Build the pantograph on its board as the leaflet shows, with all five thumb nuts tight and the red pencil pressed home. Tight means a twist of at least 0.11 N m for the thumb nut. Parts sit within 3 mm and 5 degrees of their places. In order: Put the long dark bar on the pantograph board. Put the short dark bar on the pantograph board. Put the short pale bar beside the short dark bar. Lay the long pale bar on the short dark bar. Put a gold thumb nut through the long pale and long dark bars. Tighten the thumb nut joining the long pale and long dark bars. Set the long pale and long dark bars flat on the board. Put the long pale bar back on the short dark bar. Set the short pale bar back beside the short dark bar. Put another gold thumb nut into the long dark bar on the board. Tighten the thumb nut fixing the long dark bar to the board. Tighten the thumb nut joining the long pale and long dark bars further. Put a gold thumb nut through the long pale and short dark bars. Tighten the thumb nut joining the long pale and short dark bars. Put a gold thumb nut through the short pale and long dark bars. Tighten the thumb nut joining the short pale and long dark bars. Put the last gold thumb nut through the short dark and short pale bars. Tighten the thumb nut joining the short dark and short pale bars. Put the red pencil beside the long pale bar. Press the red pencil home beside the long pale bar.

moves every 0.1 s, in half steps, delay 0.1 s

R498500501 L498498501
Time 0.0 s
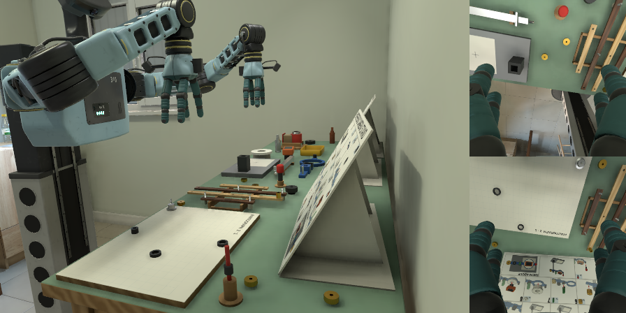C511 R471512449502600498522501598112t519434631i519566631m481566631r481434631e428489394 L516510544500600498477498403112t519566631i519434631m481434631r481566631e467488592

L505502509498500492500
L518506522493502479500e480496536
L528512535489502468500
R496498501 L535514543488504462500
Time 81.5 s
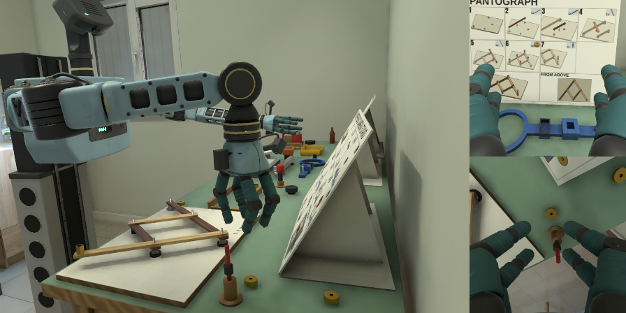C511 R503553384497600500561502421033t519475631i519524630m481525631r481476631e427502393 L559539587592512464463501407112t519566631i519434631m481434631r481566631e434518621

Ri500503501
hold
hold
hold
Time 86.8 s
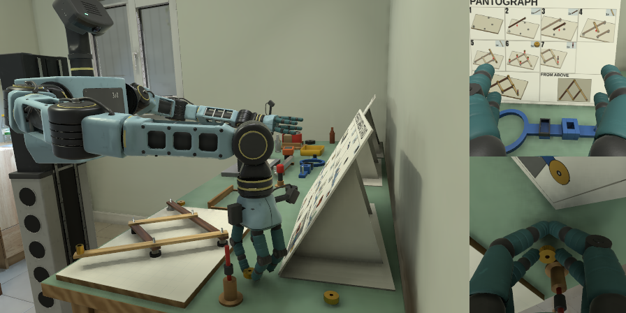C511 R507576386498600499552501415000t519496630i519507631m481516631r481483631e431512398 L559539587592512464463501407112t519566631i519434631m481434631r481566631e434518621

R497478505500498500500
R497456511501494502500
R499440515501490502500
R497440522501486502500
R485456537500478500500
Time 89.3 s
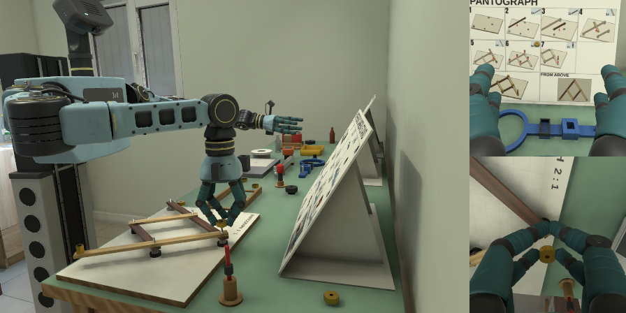C511 R492564417498600497598501480000t519496630i519507631m481516631r481483631e421508388 L559539587592512464463501407112t519566631i519434631m481434631r481566631e434518621

R486506521502462499500
R489508516500472500500
R493508511
R497508505
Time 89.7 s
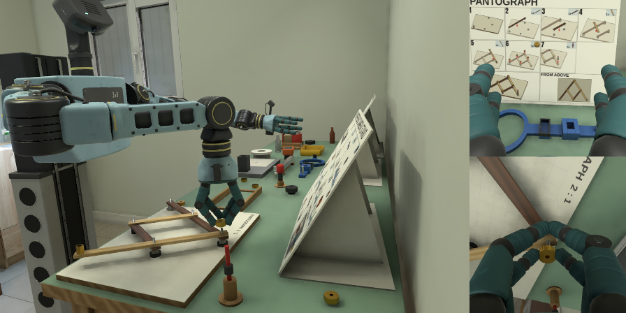C511 R490566421499600497600501503000t519496630i519507631m481516631r481483631e420508388 L559539587592512464463501407112t519566631i519434631m481434631r481566631e434518621

R499508503
hold
R498502501
hold
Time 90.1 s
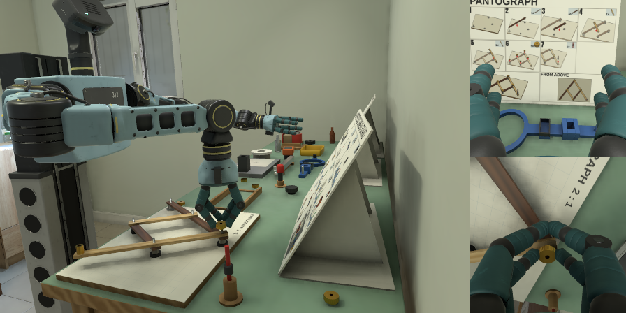C511 R490567422499600497600502504000t519496630i519507631m481516631r481483631e421509389 L559539587592512464463501407112t519566631i519434631m481434631r481566631e434518621

hold
R498500501
hold
R497502499
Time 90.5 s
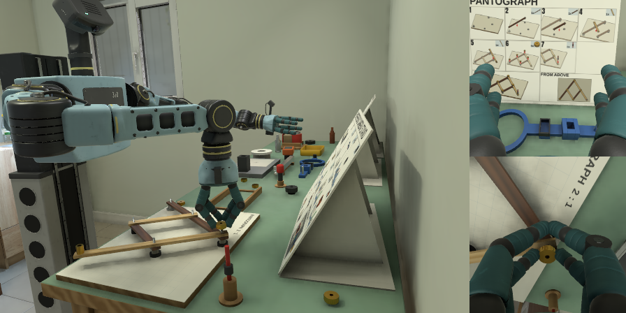C511 R490567422499600497600502504000t519496630i519507631m481516631r481483631e421509389 L559539587592512464463501407112t519566631i519434631m481434631r481566631e434518621

R499502498
R499502498
R500502500
R498504501
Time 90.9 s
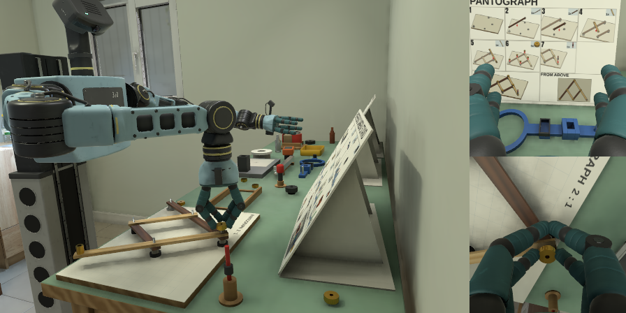C511 R491568422499600497600502504000t519496630i519507631m481516631r481483631e421509389 L559539587592512464463501407112t519566631i519434631m481434631r481566631e434518621

hold
R497504499
R497502499
hold
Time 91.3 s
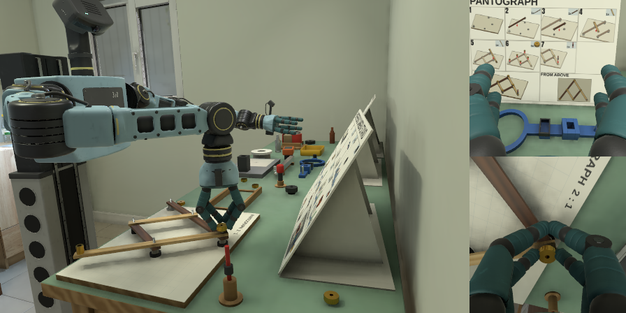C511 R491569422499600497600502504000t519496630i519507631m481516631r481483631e421509389 L559539587592512464463501407112t519566631i519434631m481434631r481566631e434518621

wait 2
R497500499
R497502499
hold
R496504499
hold
R497504499
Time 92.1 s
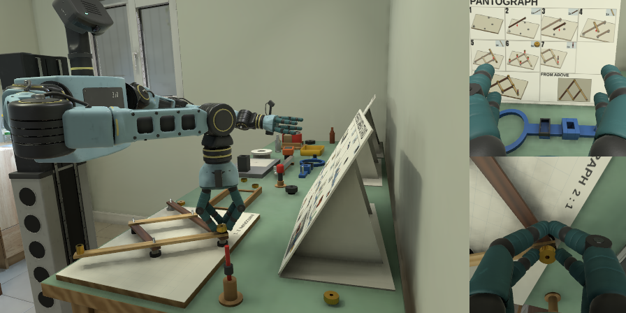C511 R491569422499600497600501504000t519496630i519507631m481516631r481483631e421509389 L559539587592512464463501407112t519566631i519434631m481434631r481566631e434518621

R497504499
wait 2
R499504498500516500500
R502504499500532500500
R504504499502546499500
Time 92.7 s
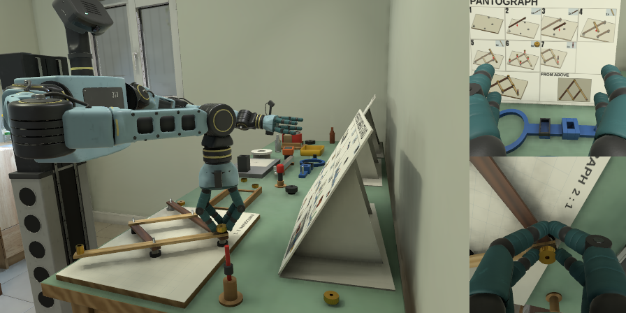C511 R491569422499600497600501502000t519496630i519507631m481516631r481483631e421509389 L559539587592512464463501407112t519566631i519434631m481434631r481566631e434518621

R506504498502550499500
R505504496502552499500
R505504496500552500500
R504504494500552500500
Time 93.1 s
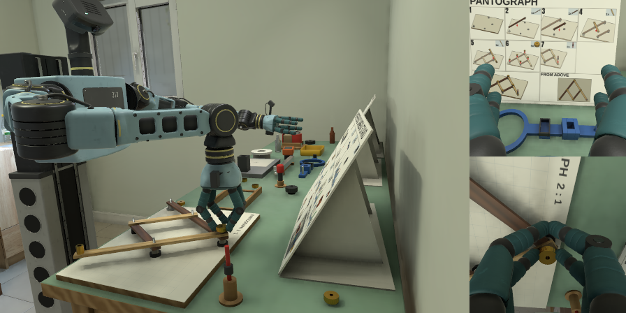C511 R492569422498600498597501475000t519496630i519507631m481516631r481483631e422510389 L559539587592512464463501407112t519566631i519434631m481434631r481566631e434518621

R504504494500552500500
R504502494500552500500
R504502494500552500500
R504502494502552499500
